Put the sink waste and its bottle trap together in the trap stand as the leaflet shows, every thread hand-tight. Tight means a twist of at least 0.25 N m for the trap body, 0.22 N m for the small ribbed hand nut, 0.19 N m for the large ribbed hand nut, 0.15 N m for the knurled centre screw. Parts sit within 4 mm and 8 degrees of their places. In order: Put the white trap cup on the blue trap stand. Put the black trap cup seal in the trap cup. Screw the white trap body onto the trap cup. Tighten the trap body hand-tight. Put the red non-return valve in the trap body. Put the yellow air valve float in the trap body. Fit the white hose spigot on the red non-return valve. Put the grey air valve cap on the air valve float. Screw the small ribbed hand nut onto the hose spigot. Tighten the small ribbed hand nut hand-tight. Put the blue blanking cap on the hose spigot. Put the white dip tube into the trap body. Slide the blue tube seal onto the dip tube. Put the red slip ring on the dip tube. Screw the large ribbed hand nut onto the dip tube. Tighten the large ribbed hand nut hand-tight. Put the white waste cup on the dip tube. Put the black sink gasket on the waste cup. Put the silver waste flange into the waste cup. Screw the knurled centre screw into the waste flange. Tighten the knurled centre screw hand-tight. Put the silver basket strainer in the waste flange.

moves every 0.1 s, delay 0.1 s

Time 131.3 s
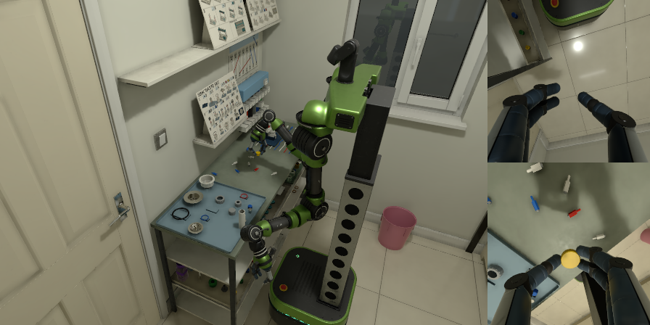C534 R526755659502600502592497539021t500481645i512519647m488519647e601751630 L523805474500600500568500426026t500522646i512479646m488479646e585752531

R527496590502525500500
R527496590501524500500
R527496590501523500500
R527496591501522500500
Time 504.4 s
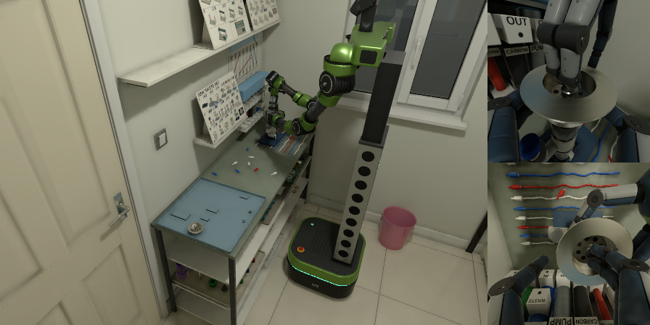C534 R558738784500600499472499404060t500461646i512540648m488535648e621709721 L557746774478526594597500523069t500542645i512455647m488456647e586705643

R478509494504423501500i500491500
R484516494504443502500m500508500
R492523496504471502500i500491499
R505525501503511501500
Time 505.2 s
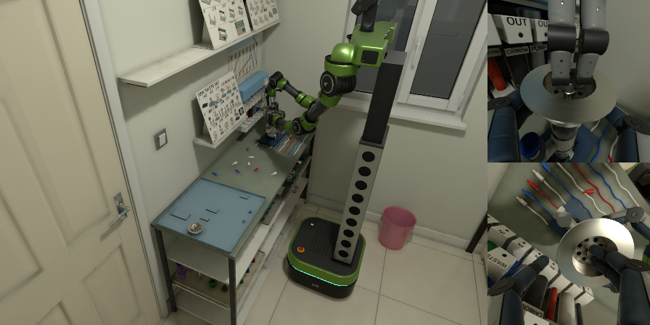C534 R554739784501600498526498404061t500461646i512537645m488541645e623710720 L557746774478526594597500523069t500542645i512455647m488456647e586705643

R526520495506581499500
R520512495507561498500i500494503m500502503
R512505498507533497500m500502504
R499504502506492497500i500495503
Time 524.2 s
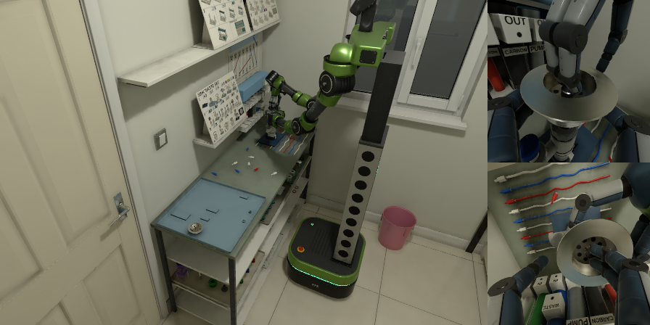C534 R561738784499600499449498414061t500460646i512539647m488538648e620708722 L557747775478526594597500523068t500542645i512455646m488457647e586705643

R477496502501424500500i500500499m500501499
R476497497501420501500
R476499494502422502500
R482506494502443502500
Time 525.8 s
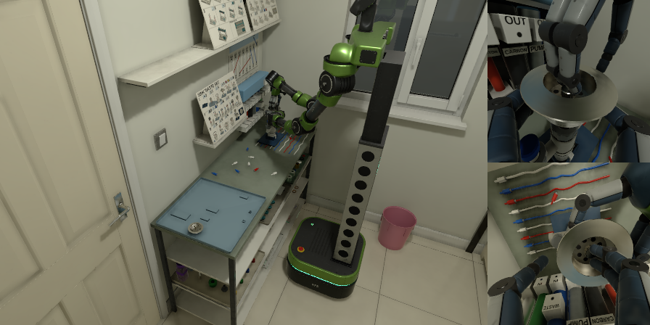C534 R561738784499600499448498414062t500460646i512539647m488539647e620708722 L557747775478526594597500523068t500542645i512455646m488457647e586705643

R477496502501424500500i500499499m500500499
R476498497501420501500
R476499494502423502500
R482506494502443502500
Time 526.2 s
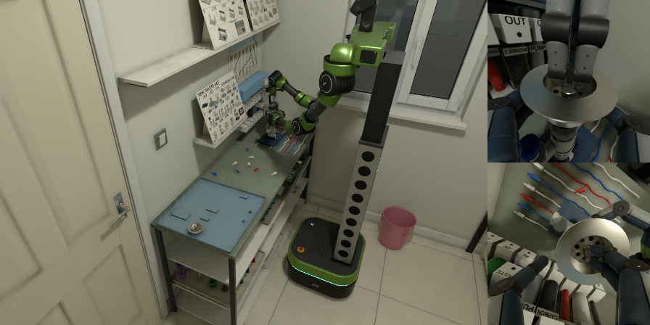C534 R554737784501600498526497404061t500460646i512539647m488538647e623710720 L557747775478526594597500523068t500542645i512455646m488457647e586705643

R491512497502471502500
R504512501501510501500
R515510504500544501500
R522510505500567501500
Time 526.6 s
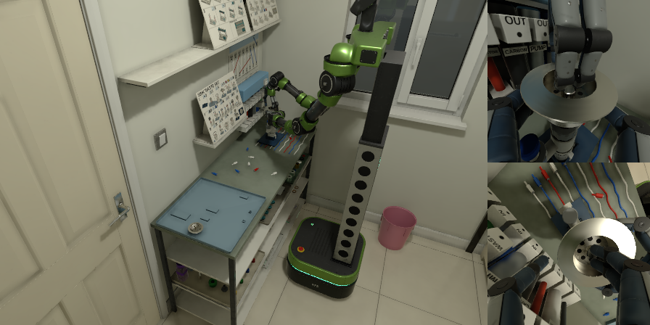C534 R551739784501600499551499414062t500460646i512539646m488540646e625711719 L557747774478526594597500523069t500542645i512455646m488457647e586705643

R525509503501578500500m500499501
R526508498502582500500i500502502
R525507494503579499500
R519500494503559498500i500503502m500500502
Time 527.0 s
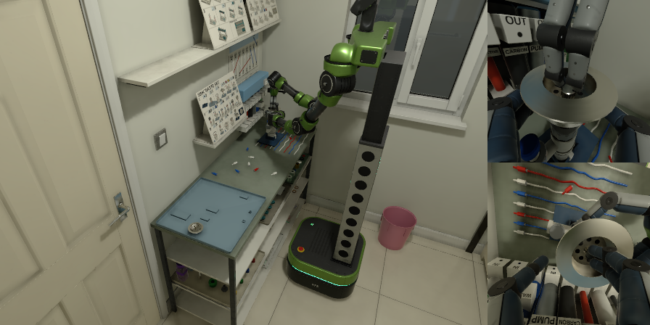C534 R559739784498600497474496404060t500460646i512536645m488539646e622709721 L557747774478526594597500523068t500542645i512455646m488457647e586705643

R510493496503532498500i500504502
R498491501503492498500i500504502
R488491505502458499500i500504501
R480492505501435500500i500501500
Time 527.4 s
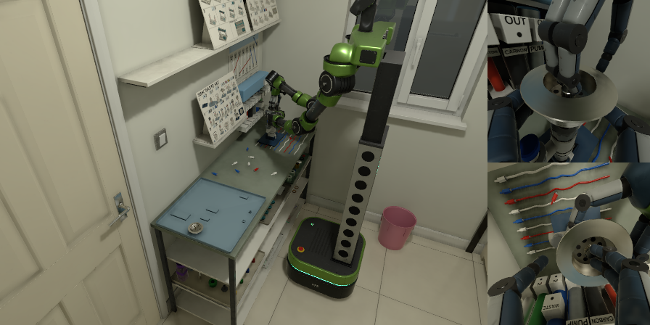C534 R561738784499600499449498414062t500460646i512540648m488539647e620708722 L557747775478526594597500523068t500542645i512455646m488457647e586705643

R477493502501424500500i500499499m500500499
R476494497501420501500
R476494494502423502500
R482495494502443502500
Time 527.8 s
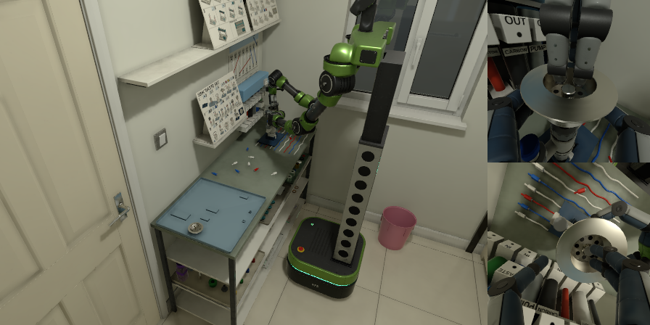C534 R554736784501600498526497404062t500460646i512539647m488539647e623710720 L557747775478526594597500523068t500542645i512455646m488457647e586705643

R490497496502467502500
R496498498
R499499499500495501500
hold
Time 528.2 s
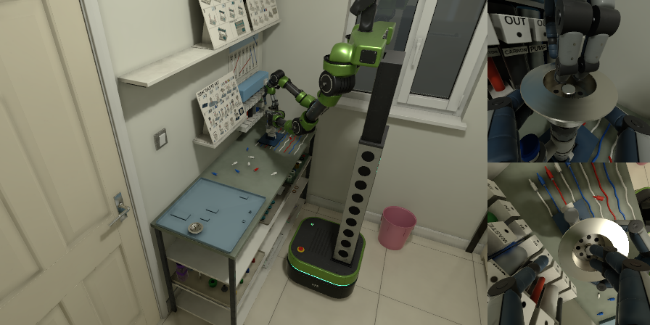C534 R550735783500600500561500421062t500460646i512539647m488539646e625711720 L557747775478526594597500523068t500542645i512455646m488457647e586705643

hold
hold
R501503498
R501507498
R501514497
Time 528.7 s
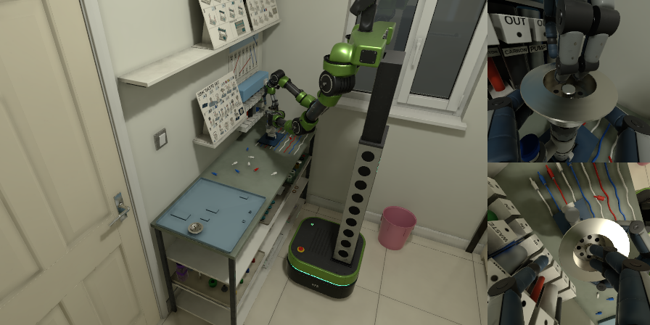C534 R550735783500600500562500421062t500460646i512539647m488539646e625711720 L557747775478526594597500523068t500542645i512455646m488457647e586705643

R502517498500504500500
R508515501500525500500
R515510505500549500500
R522509505501568500500
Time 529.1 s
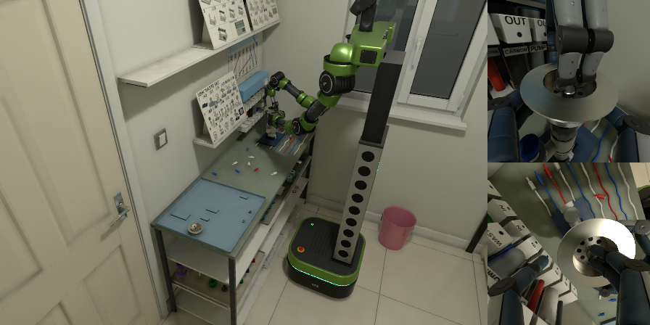C534 R551739783500600499557499418062t500460646i512539646m488540646e626711719 L557747774478526594597500523068t500542645i512455646m488457647e586705643

R525509503502578500500
R526508498502582499500m500500502
R525506494503579499500i500503502
R518500494503559498500
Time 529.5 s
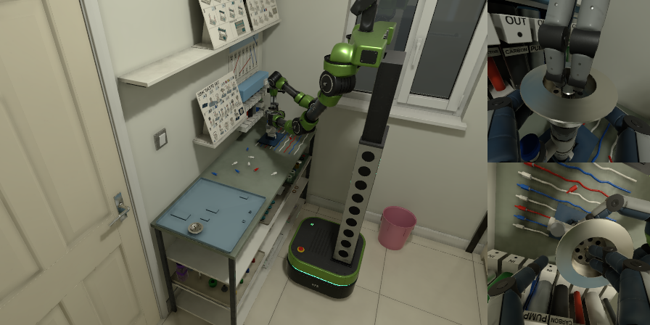C534 R558739784499600497484497401060t500460646i512537645m488538645e622709720 L557747774478526594597500523068t500542645i512455646m488457647e586705643

R510493496503531498500i500504502m500501502
R498493501503491498500
R487494505502457499500i500503501
R480495504501434500500i500500499
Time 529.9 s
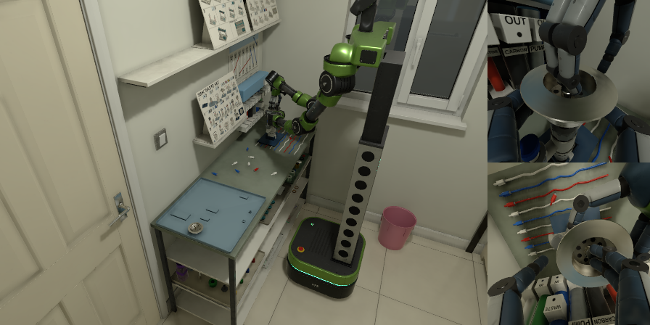C534 R562738783499600499444499417062t500460646i512540647m488539647e620708722 L557747775478526594597500523068t500542645i512455646m488457647e586705643

R477496502501424500500i500499499m500500499
R476497497501420501500
R476499495502422501500m500500499
R482506495502442502500
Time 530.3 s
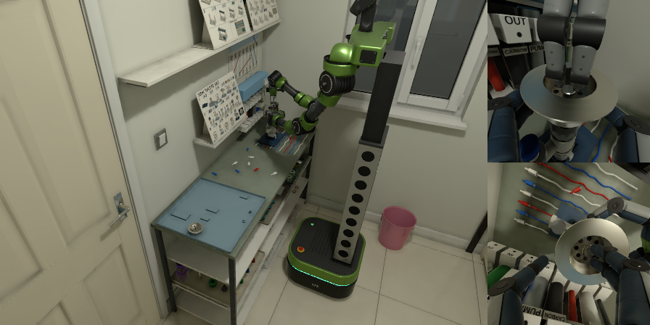C534 R555737784501600498515498401062t500460646i512539647m488539647e623710720 L557747775478526594597500523068t500542645i512455646m488457647e586705643

R491512497502470502500
R504512501501510502500
R515510504500544501500
R522509505500567500500
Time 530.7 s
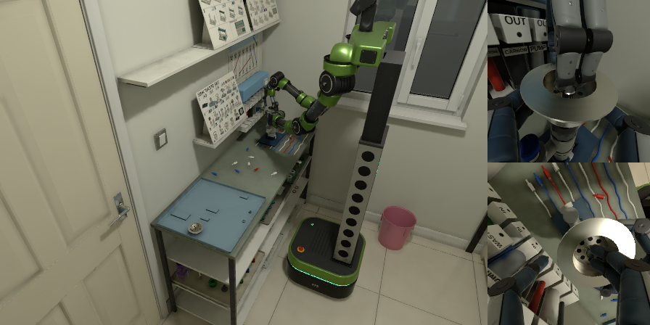C534 R551739783500600500556499417062t500460646i512540646m488540646e625711719 L557747774478526594597500523068t500542645i512455646m488457647e586705643

R525509503501578500500i500500501m500499501
R526508498502582500500
R525506494503580499500i500502502m500499502
R519500494504559498500i500503502
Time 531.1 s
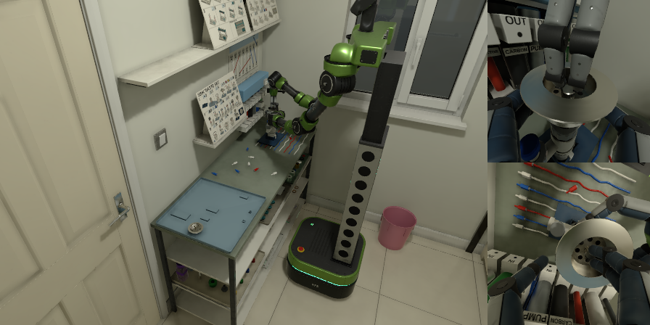C534 R558739784499600497485497401061t500460646i512537645m488539646e622709720 L557747774478526594597500523068t500542645i512455646m488457647e586705643

R510493497503531498500
R498493501503491498500i500504502
R487494505502458499500i500503501
R480495504501435500500i500500499m500499500
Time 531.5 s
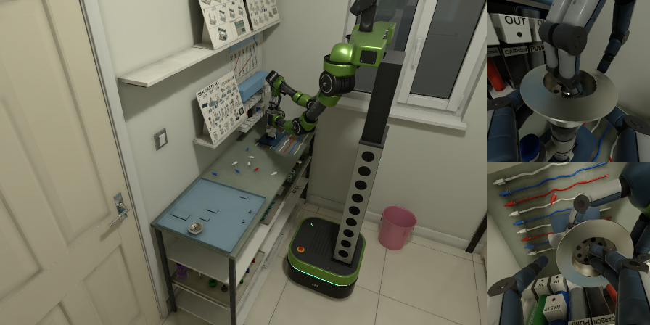C534 R562738783499600499444498417062t500460646i512539647m488539647e620708722 L557747775478526594597500523068t500542645i512455646m488457647e586705643

R477496502501424500500m500500499
R476497497501420501500
R477499494502422501500
R483506494502443502500
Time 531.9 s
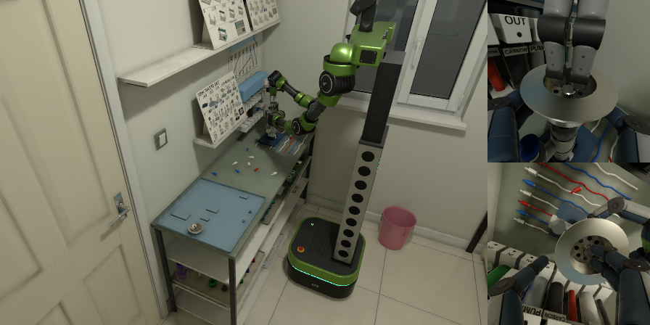C534 R555737784501600498516498401061t500460646i512539647m488538647e623710720 L557747775478526594597500523068t500542645i512455646m488457647e586705643

R491512497502471502500
R503512501501511502500
R514510504500544501500i500499500
R522509505500566500500
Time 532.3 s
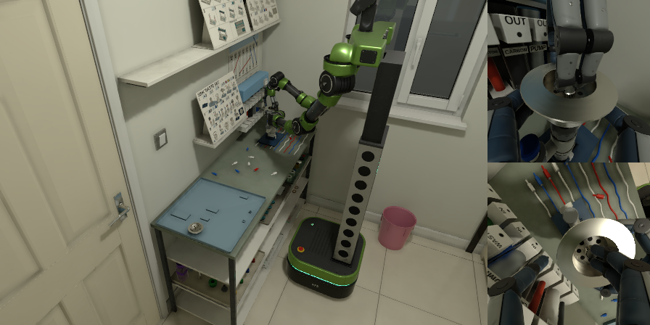C534 R551739783500600500555499417063t500460646i512540646m488540646e625711719 L557747774478526594597500523068t500542645i512455646m488457647e586705643

R525509503501577500500m500499501
R526508498502582500500i500501502
R525506494503580499500m500499502
R519499494503560498500
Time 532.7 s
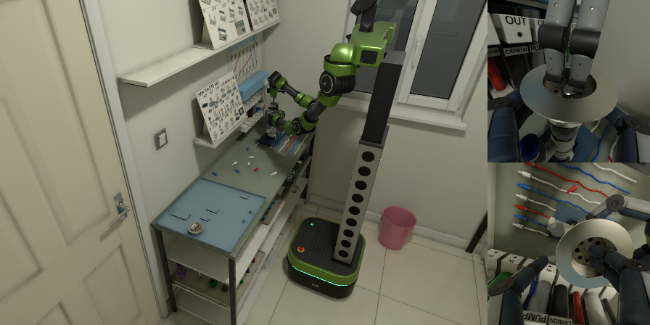C534 R558739784499600497485497401061t500460646i512537645m488539645e622709720 L557747774478526594597500523068t500542645i512455646m488457647e586705643

R510493497503532498500i500503502m500500502
R498493502503492498500i500503502
R488493505502458499500i500503501
R480495504501434500500i500501500m500499500
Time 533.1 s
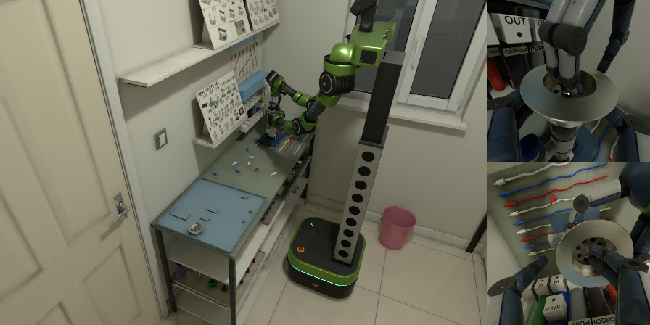C534 R562738783499600499444498417062t500460646i512539647m488539647e620708722 L557747775478526594597500523068t500542645i512455646m488457647e586705643

R477496501501424500500i500499499m500500499
R476498497501420501500
R476499494502423502500
R483506495502443502500
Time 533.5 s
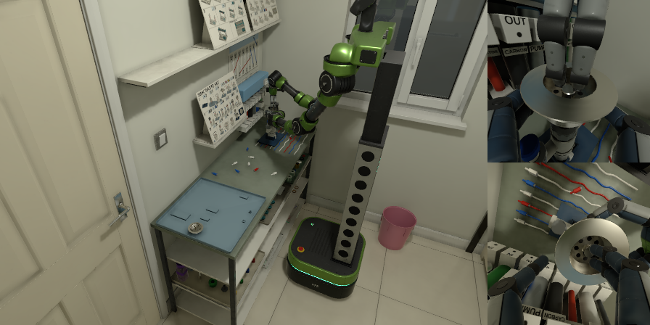C534 R555737784501600498516498401061t500460646i512539647m488539647e623710720 L557747775478526594597500523068t500542645i512455646m488457647e586705643

R491512497502471502500
R504512501501510501500
R514510504500544501500
R521509505500567501500
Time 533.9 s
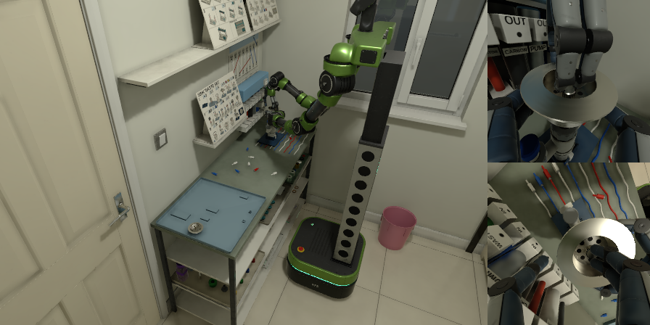C534 R551739783501600500556499417062t500460646i512540646m488540646e625711719 L557747774478526594597500523068t500542645i512455646m488457647e586705643

R525509503501578501500m500499501
R526508498502582500500m500499501
R525506494503580499500
R519500493503560498500i500502502
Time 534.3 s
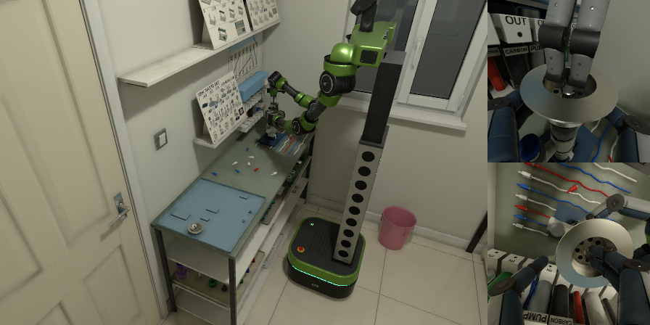C534 R558739784499600497485497401061t500460646i512537646m488539646e622709720 L557747774478526594597500523068t500542645i512455646m488457647e586705643

R510493496503532498500i500503502
R498491501503491498500
R488491505502457499500i500504501m500499501
R480492505501434500500i500501500
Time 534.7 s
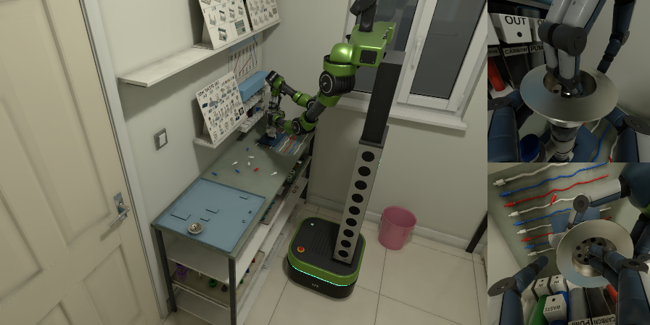C534 R561738783499600499444499417061t500460646i512539647m488539647e620708721 L557747775478526594597500523068t500542645i512455646m488457647e586705643

R477493502501424500500i500500499m500500499
R476494497501420501500i500499499m500500499
R476494494502423502500
R482495495502443502500
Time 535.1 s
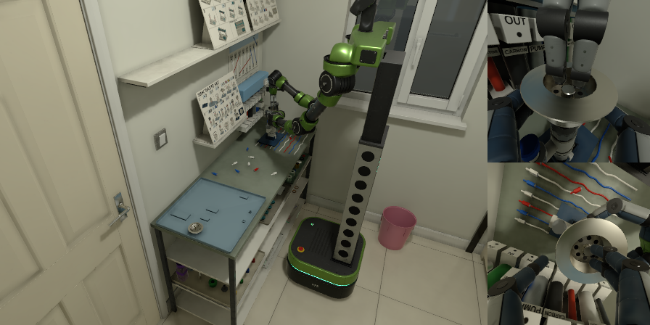C534 R555736784501600498516498401061t500460646i512539647m488538646e623710720 L557747775478526594597500523068t500542645i512455646m488457647e586705643

hold
R496497498501486502500
hold
hold
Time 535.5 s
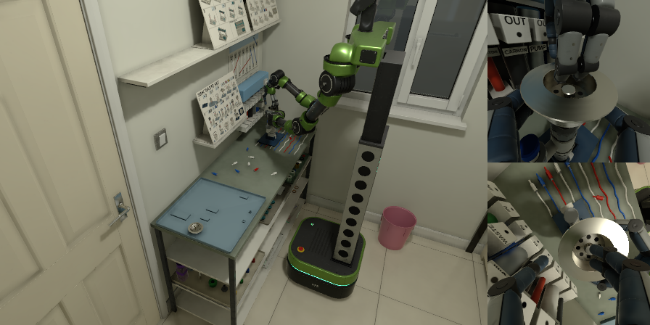C534 R550735783500600500561500420061t500460646i512539647m488539646e625711720 L557747775478526594597500523068t500542645i512455646m488457647e586705643

hold
R500504499
R500509499499500499500
R501515499
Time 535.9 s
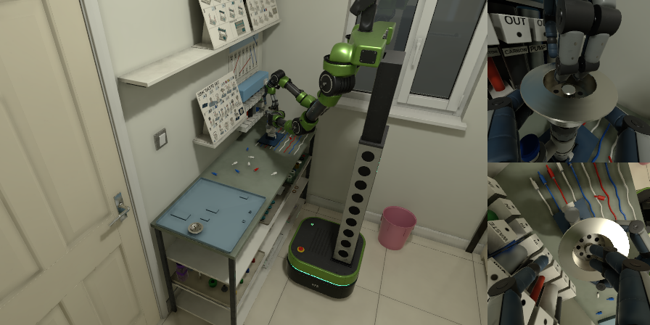C534 R550735783499600500562500421061t500460646i512539647m488539646e625711720 L557747775478526594597500523068t500542645i512455646m488457647e586705643

R502518499500504500500
R508515502500525500500
R516510504500549500500
R522510504500568500500
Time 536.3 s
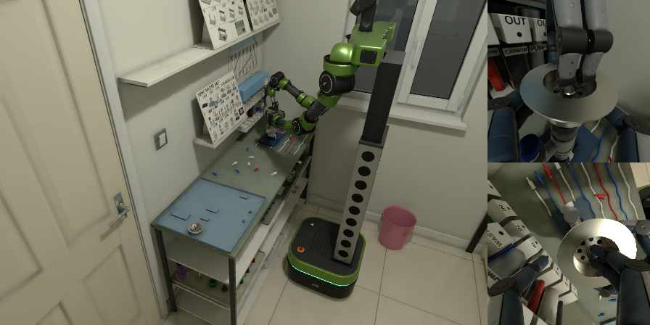C534 R551739783500600499557499418062t500460646i512539646m488539646e625711719 L557747774478526594597500523068t500542645i512455646m488457647e586705643

R525509503501578500500
R526508498502582499500m500501502
R525507494503579498500i500503502
R518500493503559498500i500504503
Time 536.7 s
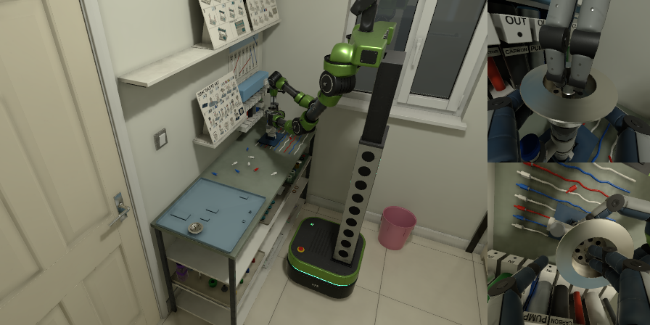C534 R558739784499600496484496401060t500460646i512536645m488538645e622709721 L557747774478526594597500523068t500542645i512455646m488457647e586705643

R510493496503531498500
R497493501503491498500i500505502m500501502
R487494505502457499500
R480495504502434500500i500502500m500499500
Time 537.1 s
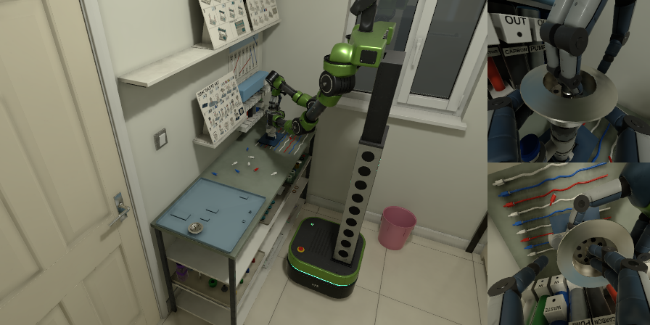C534 R562738783499600498444498417062t500460646i512539648m488540647e620708722 L557747775478526594597500523068t500542645i512455646m488457647e586705643

R477496502501423500500i500499499m500499499
R476498497502419501500i500498499
R476499495502422501500
R482506494502443502500
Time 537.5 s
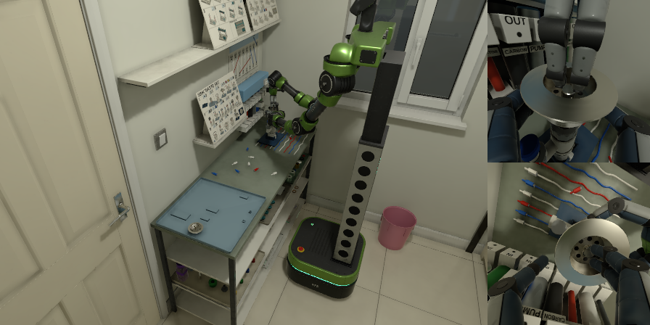C534 R555738784501600498516497401062t500460646i512540647m488539647e623710720 L557747775478526594597500523068t500542645i512455646m488457647e586705643

R491512497502471502500
R503512501501511502500
R515510505500544501500
R522510505500566500500i500498500
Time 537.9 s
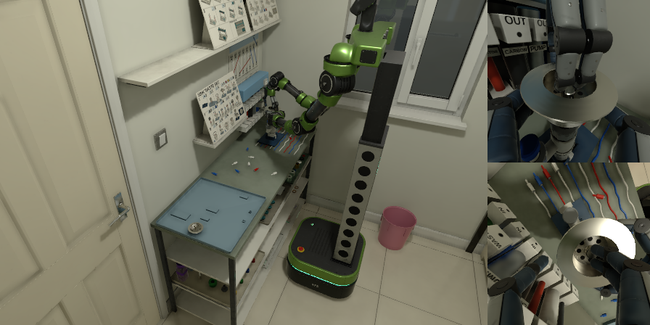C534 R551739783501600499556499417063t500460646i512540646m488540646e625711719 L557747774478526594597500523068t500542645i512455646m488457647e586705643

R525509503501577500500
R526509498502582500500
R525507494503580499500m500499501
R519500494504560498500i500502502
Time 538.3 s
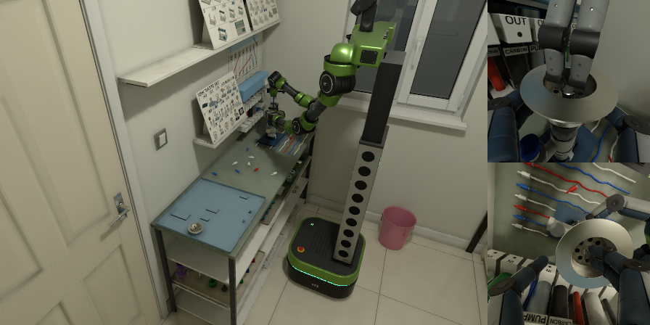C534 R558739784499600496485496401061t500460646i512537645m488539646e622709721 L557747774478526594597500523068t500542645i512455646m488457647e586705643

R510493497504531498500i500503502m500499502
R498492502503491498500
R488494505502457499500
R481495504501435499500m500499500
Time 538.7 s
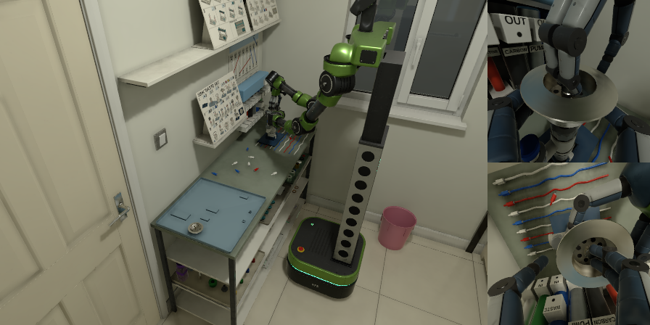C534 R561738783499600499444498417062t500460646i512539647m488539647e620708722 L557747775478526594597500523068t500542645i512455646m488457647e586705643

R477497502501424500500i500500499
R476497497501420501500i500499499m500500499
R476499494502423502500
R482506494502443502500
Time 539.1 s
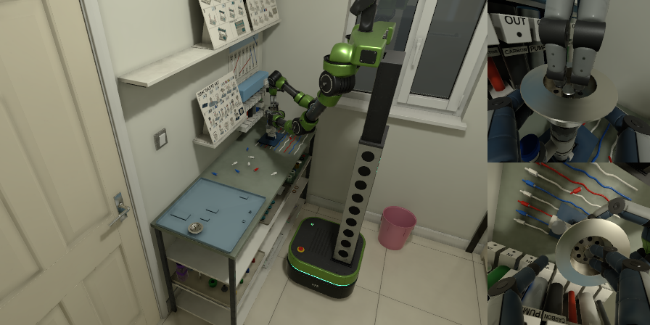C534 R555738784501600498516497401061t500460646i512539647m488538647e623710720 L557747775478526594597500523068t500542645i512455646m488457647e586705643

R491512497502471502500m500501500
R503512501501510501500
R515510504500544501500
R522510505500567501500
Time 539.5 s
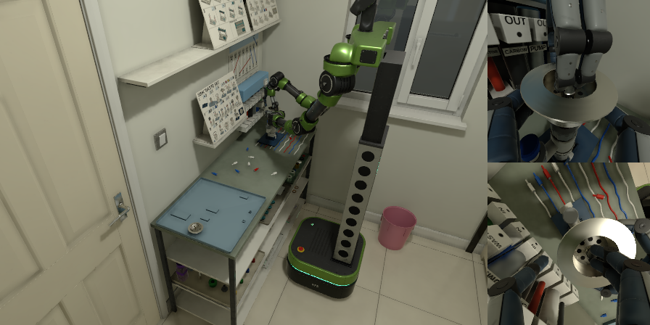C534 R551739783501600499556499417062t500460646i512540646m488540646e625711719 L557747774478526594597500523068t500542645i512455646m488457647e586705643

R525509503501578500500m500499501
R526508498502582500500i500502502
R525507494503580499500m500499502
R519500494503559498500i500503502
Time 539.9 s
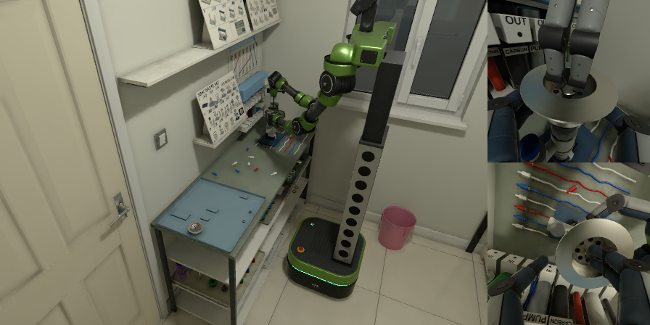C534 R558739784499600496485496401060t500460646i512537645m488539645e622709721 L557747774478526594597500523068t500542645i512455646m488457647e586705643

R510494496503532498500i500504502m500500502
R498493501503492498500i500504502
R488494505502458499500i500504501
R481495505502434500500i500501500m500499500
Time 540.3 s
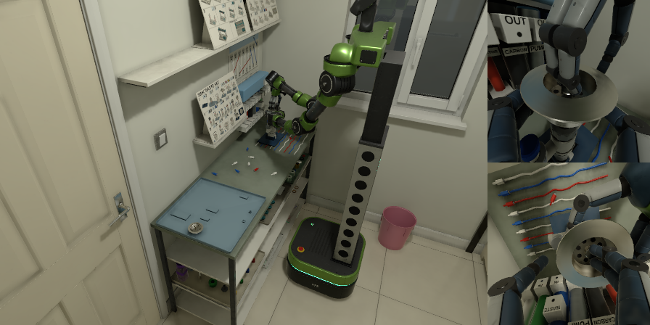C534 R561738783499600498444498417062t500460646i512539647m488539647e620708722 L557747775478526594597500523068t500542645i512455646m488457647e586705643

R477496502501424500500i500499499m500500499
R476497497501420501500
R476499494502423501500i500499499
R482506494502443502500
